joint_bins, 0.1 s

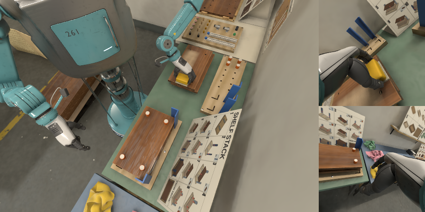R joints 17 30 -25 124 24 -84 44, 433 -163 221, -1 25 -97, 100 -1 -1, 47, tips 16 4 125, 16 89 125, 6 44 74. L joints 17 70 -74 128 -5 -81 120, 276 355 86, 4 3 -100, -77 -63 -5, 62, tips 15 -4 124, 24 -81 126, 6 -81 126. Torso joints 441. Base. Camera 719 62 808, -43 13 -89, 41 91 -6

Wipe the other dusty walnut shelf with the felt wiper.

128 128 128 128 128 128 128 124 128 128 128 128 128 128 128 128 128 128 128 128 128 128 128 128 125 128 128 128 128 128 128 128 128 128 128 128 128 128
